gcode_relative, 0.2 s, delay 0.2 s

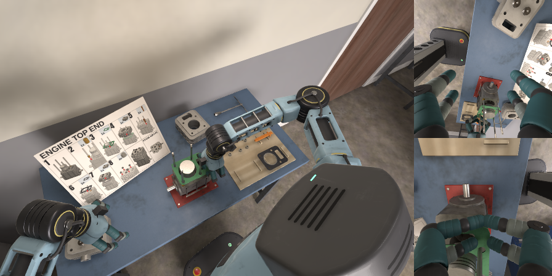R 386 -92 145, 0 6 -100, -99 10 1, 0, tips 19 -4 108, 19 6 108, -19 13 109, -19 -15 109. L 363 274 282, 3 -20 -98, 99 14 0, 82, tips 19 49 131, 19 -49 131, -19 -49 131, -19 49 131. Base. Camera 135 154 923, 41 -35 -84, -58 -81 6

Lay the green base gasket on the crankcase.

T1 G91 G1 X0.0 Y-0.2 Z-1.2
T2 G91 G1 X0.0 Y0.0 Z0.0 A0.0 B0.0 C0.0 S82.5
